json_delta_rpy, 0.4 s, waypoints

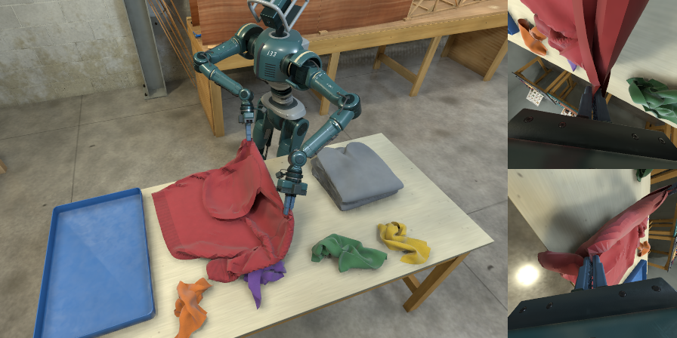R 353 190 999, 34 54 -77, 32 70 63, 4. L 488 637 989, 53 43 -73, -84 39 -38, 4. Base. Camera 1028 1146 1938, -42 -57 -70, -80 59 0

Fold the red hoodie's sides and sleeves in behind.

{"right": {"position": {"x": -46.6, "y": 12.8, "z": -46.2}, "rotation": {"roll": -0.3, "pitch": -1.7, "yaw": -0.9}, "grip": 0.00}, "left": {"position": {"x": -45.4, "y": 14.4, "z": -44.3}, "rotation": {"roll": -0.5, "pitch": 2.4, "yaw": 0.9}, "grip": 0.01}, "base": {"forward": -0.1, "left": 0.0, "turn_left": 0.0}}
